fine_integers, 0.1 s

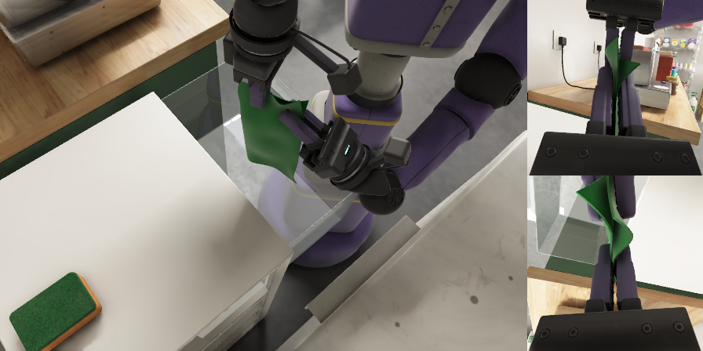R 255 -225 1068, 0 0 -100, 94 -34 0, 3. L 274 -183 1061, -29 -79 54, -94 34 0, 6. Camera 559 -212 1464, -44 0 -90, -9 100 5
25496,-22495,106764,-25721,-18026,-36,270,27403,-18319,106122,6070,-8652,11113,553

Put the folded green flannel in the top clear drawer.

25473,-22476,106759,-25712,-18045,-28,0,27577,-18332,106192,6702,-7938,9510,776
